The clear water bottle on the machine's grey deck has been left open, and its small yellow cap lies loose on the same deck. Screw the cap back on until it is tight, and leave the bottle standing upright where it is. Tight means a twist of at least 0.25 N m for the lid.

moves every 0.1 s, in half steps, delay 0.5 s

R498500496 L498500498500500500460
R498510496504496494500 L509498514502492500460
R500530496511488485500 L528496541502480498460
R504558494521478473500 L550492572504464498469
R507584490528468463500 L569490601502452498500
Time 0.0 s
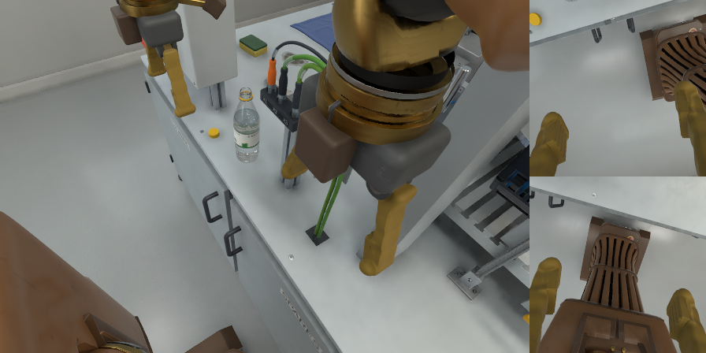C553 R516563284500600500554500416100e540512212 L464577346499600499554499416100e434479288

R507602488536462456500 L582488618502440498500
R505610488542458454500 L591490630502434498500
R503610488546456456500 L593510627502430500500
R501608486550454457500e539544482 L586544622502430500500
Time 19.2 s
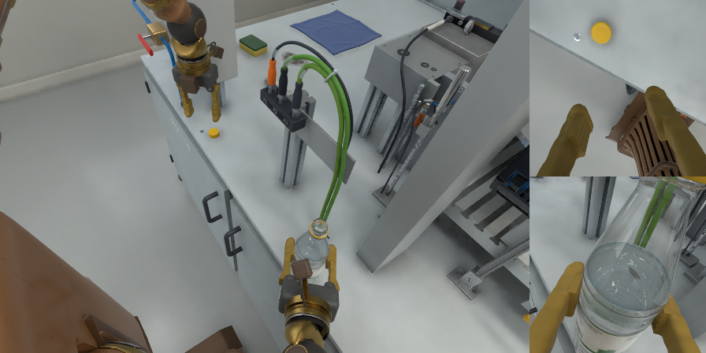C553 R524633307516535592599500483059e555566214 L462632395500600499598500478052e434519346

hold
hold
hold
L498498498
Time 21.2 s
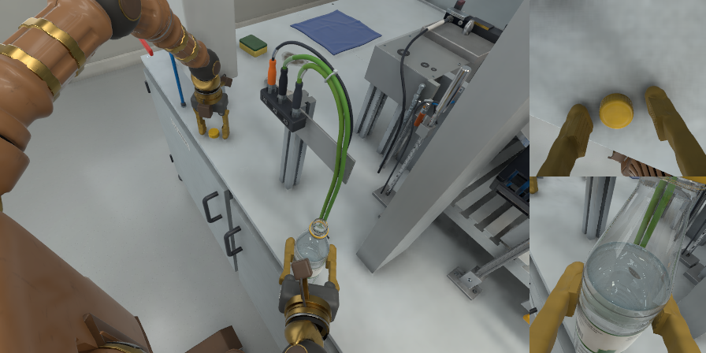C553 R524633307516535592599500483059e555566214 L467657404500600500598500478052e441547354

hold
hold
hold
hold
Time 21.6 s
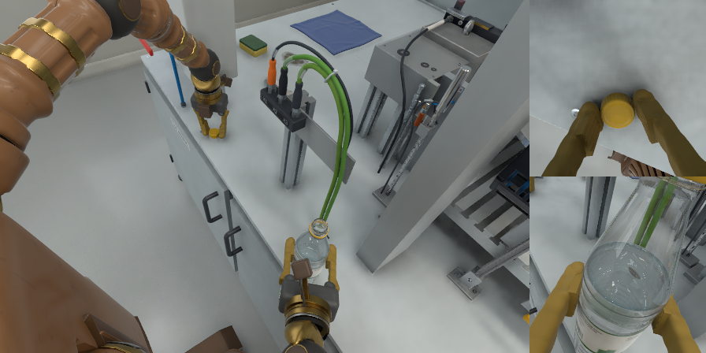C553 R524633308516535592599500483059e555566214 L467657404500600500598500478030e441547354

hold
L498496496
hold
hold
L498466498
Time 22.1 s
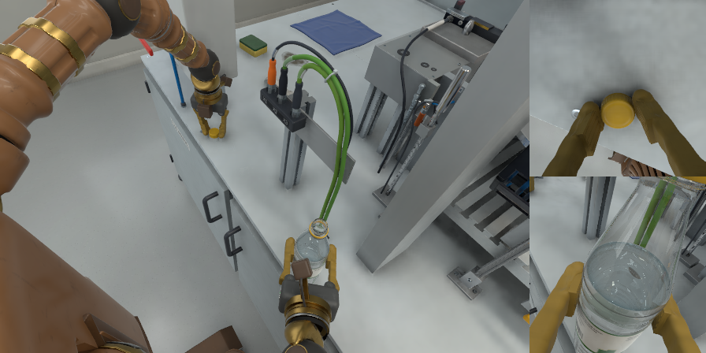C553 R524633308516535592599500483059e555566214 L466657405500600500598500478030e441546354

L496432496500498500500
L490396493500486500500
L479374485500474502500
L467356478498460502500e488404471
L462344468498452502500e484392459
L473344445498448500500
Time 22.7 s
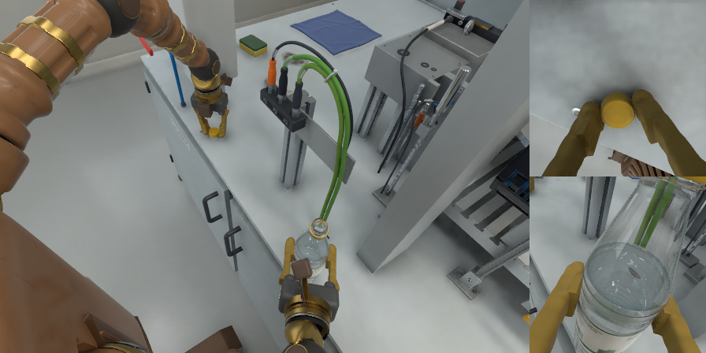C553 R524633308516535592599500483059e555566214 L467651404501600501598499479030e441543353

L494358418498446502500
L524386389498446502500
L551414369498446502500
L573444358498446502500
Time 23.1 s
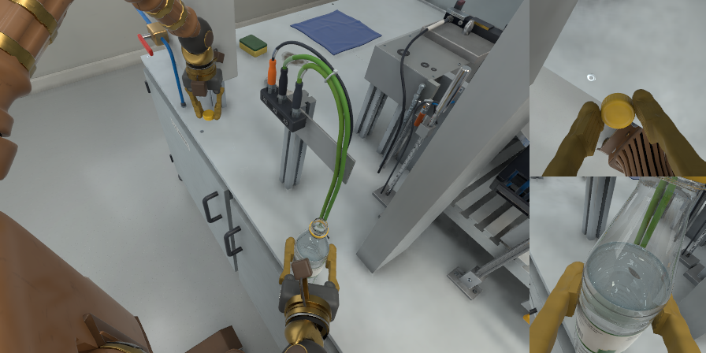C553 R524633308516534593599500483059e555567214 L463629401501600501600499499030e436525349

L585462354498446500500
L591472351498446500500
L593474351498446500500
L594474349498446500500
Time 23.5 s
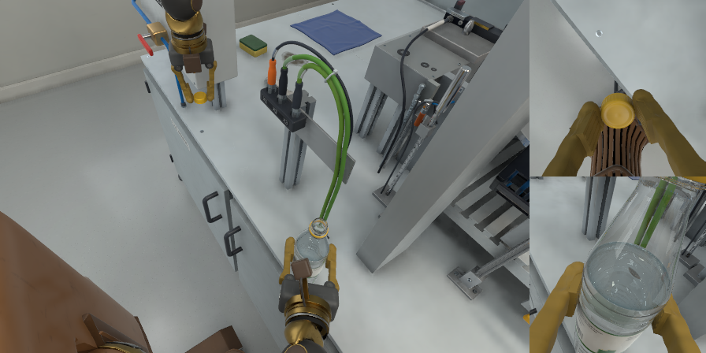C553 R524633308516534593599500483059e555567214 L466612387501600501597499525030e437505335

L598476349498446500500
L600478349498446498500
L599478351498446498500
L595480351498446498500e569518392
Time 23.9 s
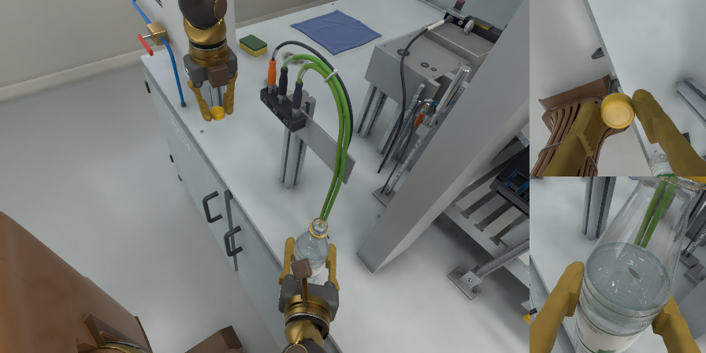C553 R524633308516534593599500483059e555567214 L482606362500600501583499555030e450495317

L591482353498446498500e552518413
L591480353498448498500e537518436
L589480357498450498500e530518456
L582480370498458498500e529520475
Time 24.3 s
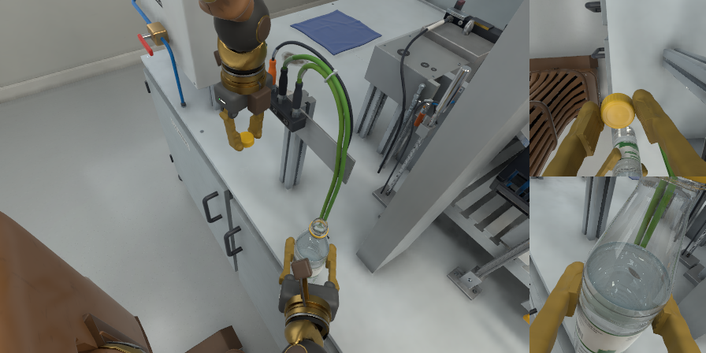C553 R524633308516534593599500483059e555567214 L498602339500600501563499578030e462492296

L570488388498468500500e534524490
L554502417498480500500e537528510
L537516442e539532526
L520518467498496498500e538528532
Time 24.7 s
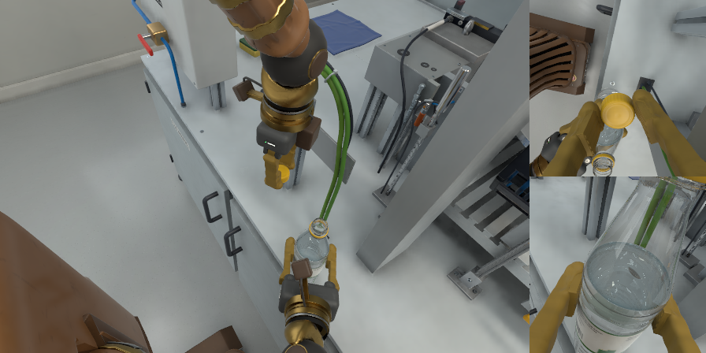C553 R524633308516534593599500483059e555567214 L511600320500600501542499591030e466492281

Le531524528
L502504492
hold
hold
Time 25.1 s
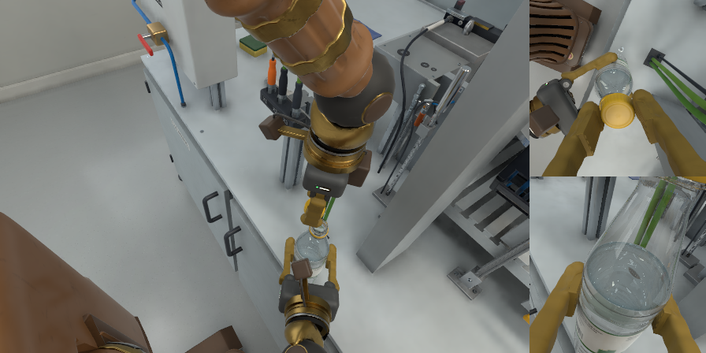C553 R524633308516534593599500483059e555567214 L521599305499600501528499596030e467493278

hold
hold
hold
L496498496
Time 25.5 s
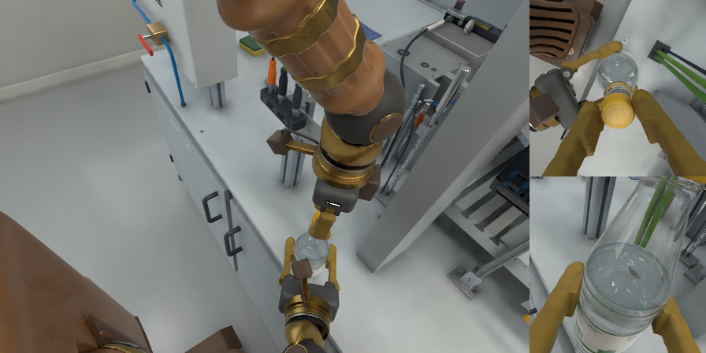C553 R524633308516534593599500483059e555567214 L523601304500600501528499596030e468493279

hold
hold
hold
hold
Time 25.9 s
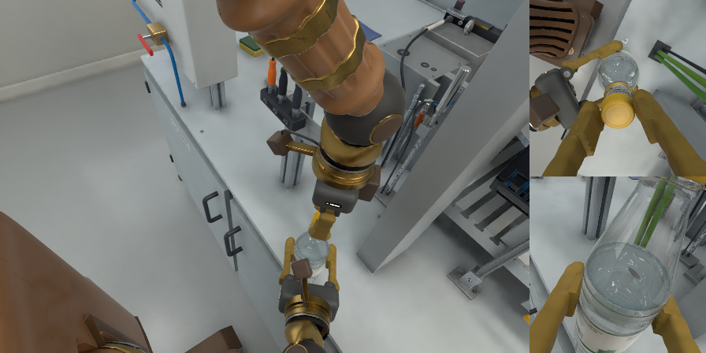C553 R524633308516534593599500483059e555567214 L523601303500600501528499596030e468493279

L496502498500492500500
L496508500500484500500e527524527
L496512500500476500500e529526529
L498512500500470500500
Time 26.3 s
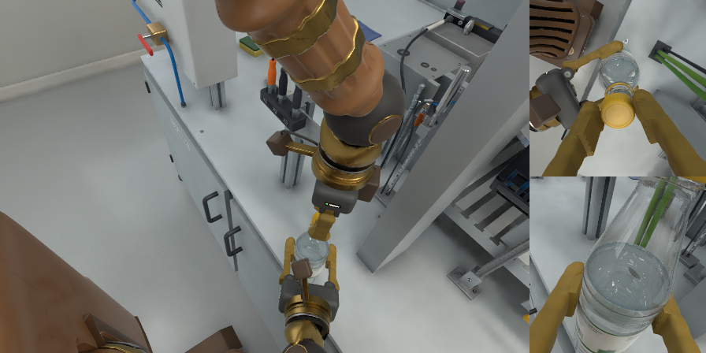C553 R524633308516534593599500483059e555567214 L523601303500600501528499596030e468493279

L498510498500468500500
L500506498500466500500
L498504498500464498500
L496502500500464498500
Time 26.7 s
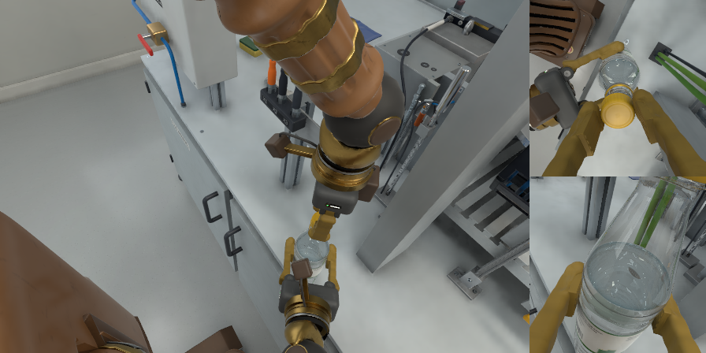C553 R524633308516534593599500483059e555567214 L523603304500600500519500598030e468494280

L494500498500464498500
L496500496500464500500
L498500494500468500500e527522513
L500500496e525522525
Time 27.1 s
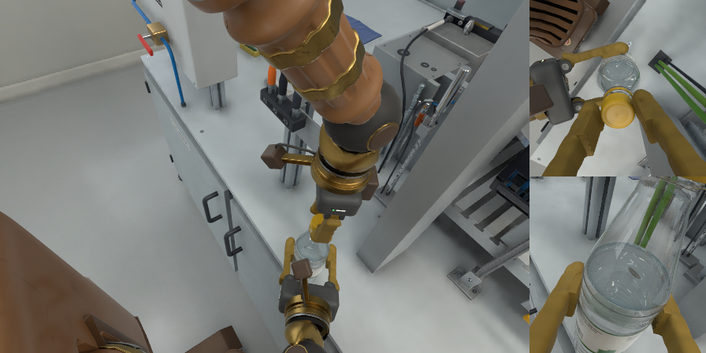C553 R524633308516534593599500483059e555567214 L523604304500600500500500600030e470495278

L500502498e526520533
L498504500e526522531
L498506500
L496504498
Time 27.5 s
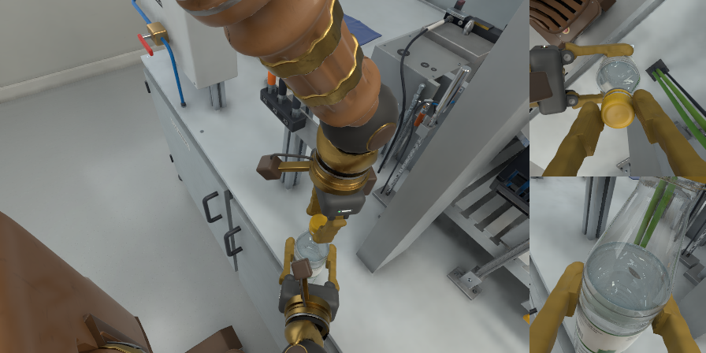C553 R524633308516534593599500483059e555567214 L523604303500600501481499598030e470495276

hold
hold
L498502498500526500500
L498502496500558500500
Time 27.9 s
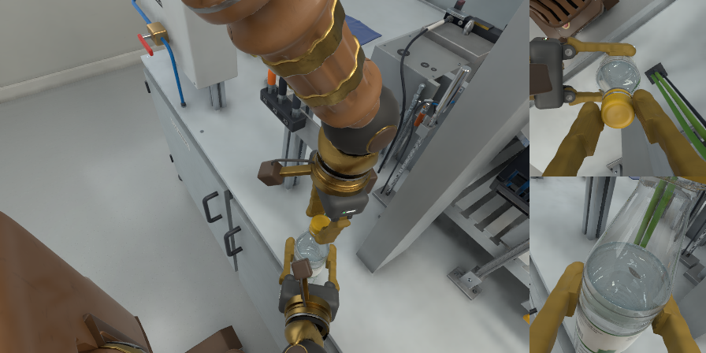C553 R524633308516535592599500483059e555567214 L523605304500600501479500598030e471495278

R496498498500496500500 L498502498500594500500
R496498498500494500500 L498502498500618500500
R496498498500492500500 L498502498500632500500e508520586
R496498496500492500500 L498502498500638500500e509522590
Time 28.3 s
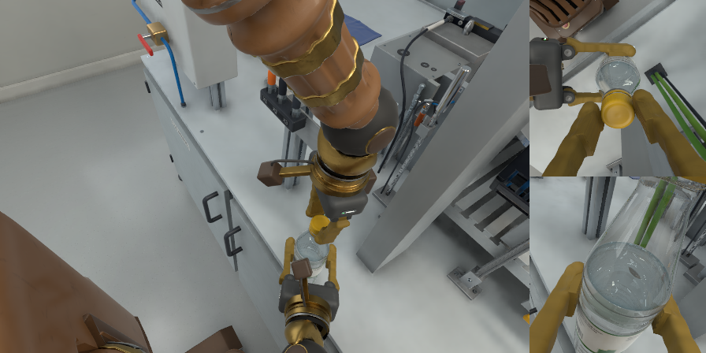C553 R524633308516534592599500483059e555567214 L523605304500600501485499599030e471495278

R496500498500490500500 L498502500500640500500e509526592
R496500498500488500500 L498500500500640500500e508530588
R496500498500488500500 L500500500500640500500e508534588
R496500500500488500500 L500500500500640500500e508540584
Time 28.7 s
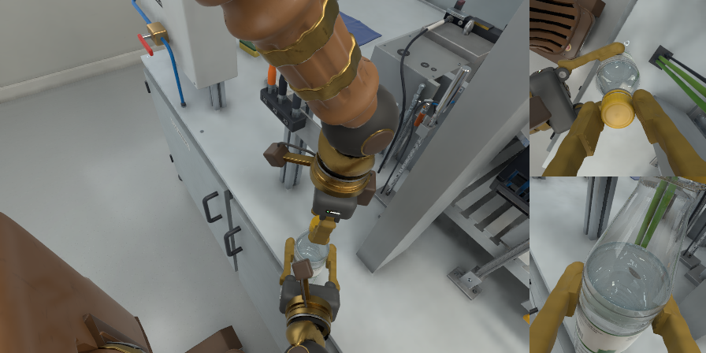C553 R524633307514534593599500485059e555566214 L523605304500600501537499593030e469494286

R496500500500488500500 L500500500500640500500e510542584
R494500500500486500500 L500502500500640500500e510546582
R494500500500486500500 L500500498500640500500e510548580
R494500498500486500500 L498500498500640500500e510552578
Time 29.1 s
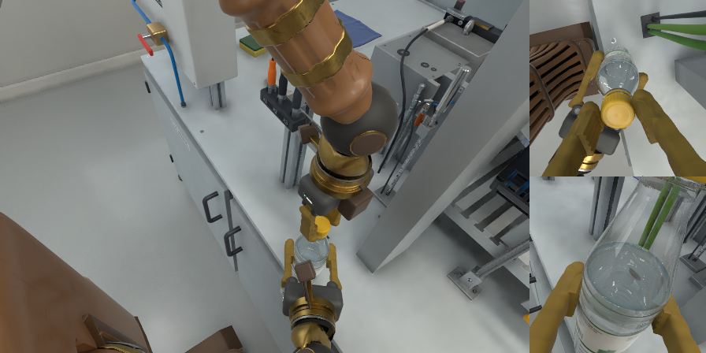C553 R523633307509534594600500491059e556566212 L523605304500600500591500542030e466495297

R494500498500486500500 L498500498500640500500e510556576
R494500500498486500500 L498500498500640500500e510558572
R494500500498488500500 L498500498502638500500e511560568
R494500500500490500500 L498500498502638500500
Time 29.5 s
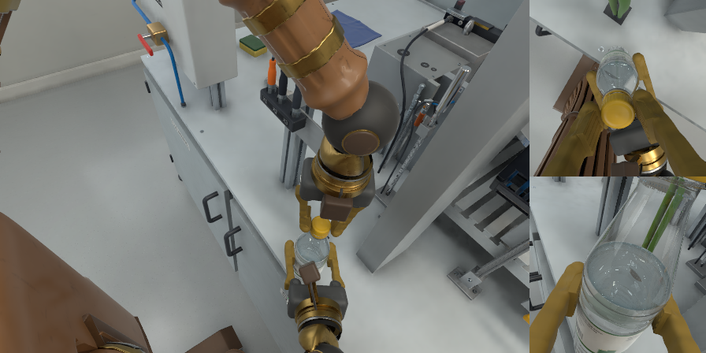C553 R523633307502534594600500498059e557565210 L523605304500600500594500466030e464498308

R494500500500490500500 L496500498502638500500
R494500500500492500500 L496500498502638500500
R494500500500494500500 L496500498502630500500e512558545
R496498502 L496500498502618500500e514556541
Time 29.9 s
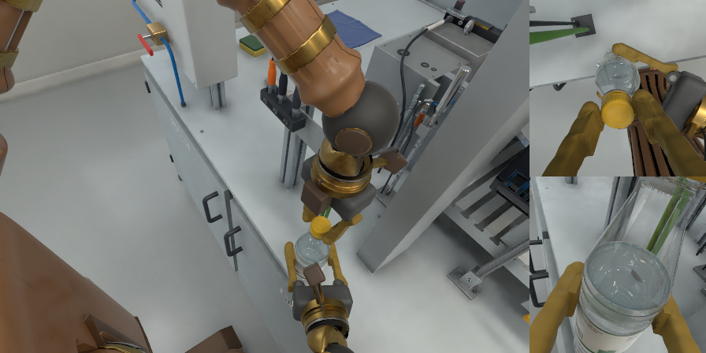C553 R523633307495534594600500505059e558565208 L523606303500600500544500410030e462503318

L496500498502602500500
R496498500500498500500 L496500498502588500500
R496498500 L496500498502574500500
L496500498502560500500
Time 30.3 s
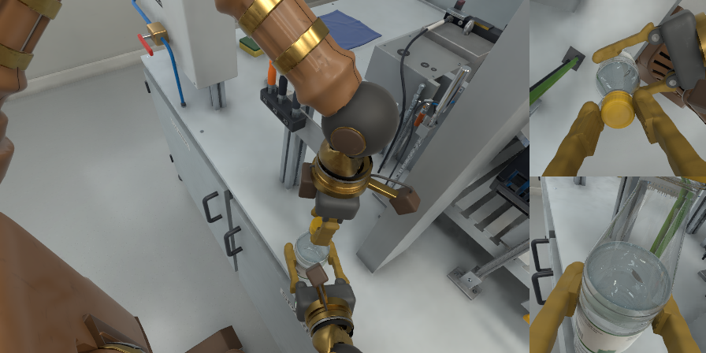C553 R523633307491534594600500509059e558565207 L523606303500600500470500405030e461509326

L498500498500540500500
hold
hold
L496500498500506500500
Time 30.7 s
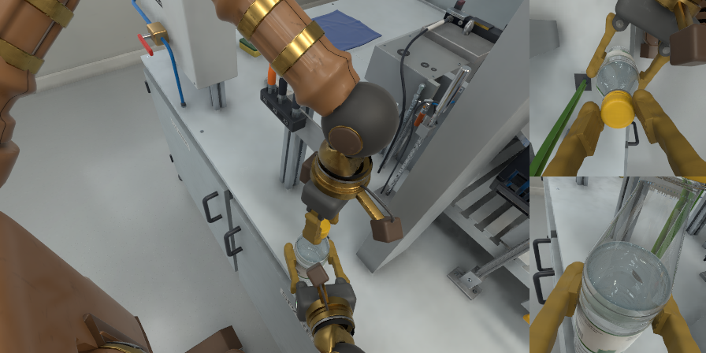C553 R523633307491534594599499510059e558565207 L523606303500600500427500432030e460513331

hold
hold
hold
R498498498500500500500
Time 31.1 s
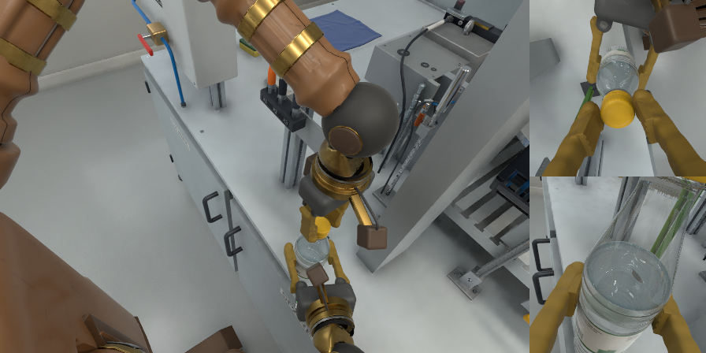C553 R523633307491534594600500510059e558565207 L523606303500600500417500445030e460514331

hold
hold
hold
R498498498500500500540
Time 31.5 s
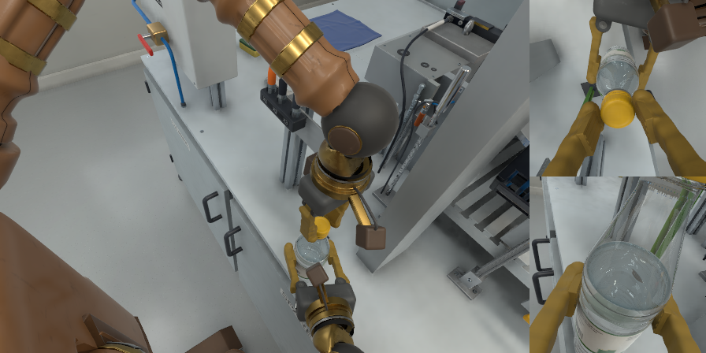C553 R523633307491534594600500510059e558565207 L523606303500600500416500446030e460514331

hold
L498500498
R496496500500498500500
hold
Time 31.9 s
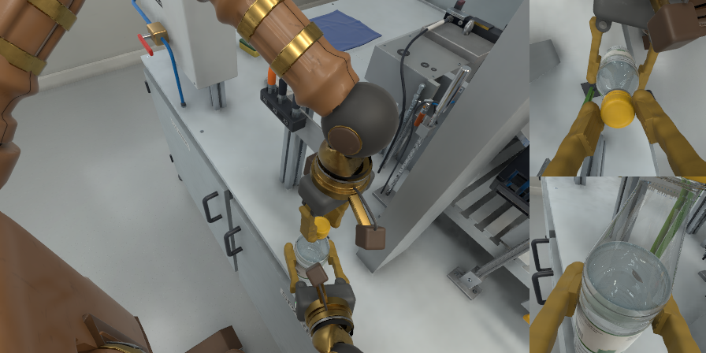C553 R523633307492534594600500509059e558565207 L523606303500600500416500446030e460514331

hold
R495494490 L498496498
R498486466500498500500 L496488498
R499476438 L494480500
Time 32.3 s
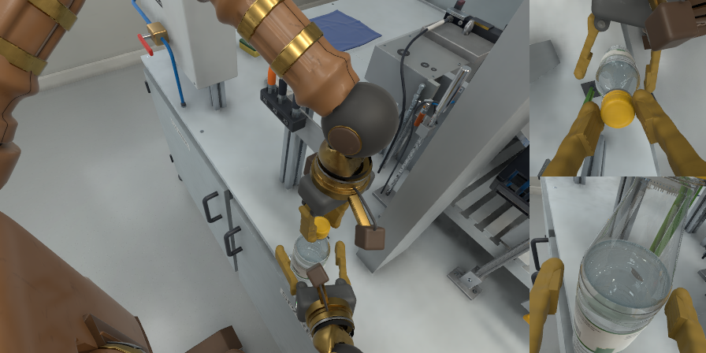C553 R523633307492535593600500509099e558565207 L523606303500600500415500447030e460514332

R502468416 L488474507
R501466408 L483474517
R504468416 L474482533
R503474434 L462488548
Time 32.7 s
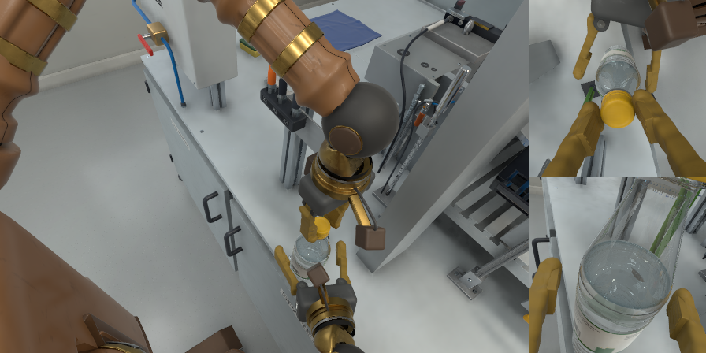C553 R523632305491535593600500510099e559564206 L523606304499600500415500447030e460514331

R502482460 L451494565
L442494579e446526547
R496496494 L433492594e433530551
L423492602e423534552
